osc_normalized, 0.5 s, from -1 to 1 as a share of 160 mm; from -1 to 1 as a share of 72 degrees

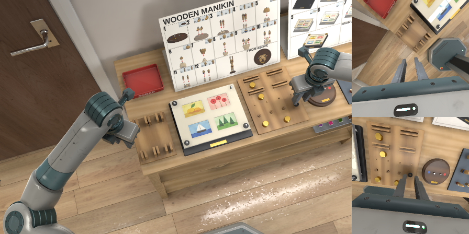R 591 -364 66, 0 0 -100, 0 -100 0, 27. L 575 253 193, 0 0 -100, -64 -77 0, 29. Base. Camera 218 136 1233, 35 -5 -94, -28 -96 -5

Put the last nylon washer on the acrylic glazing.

[0.000, 0.001, -0.201, -0.002, 0.010, 0.007, 0.58, 0.000, 0.000, 0.000, 0.000, 0.000, 0.000, 0.55, 0.000, 0.000, 0.000]
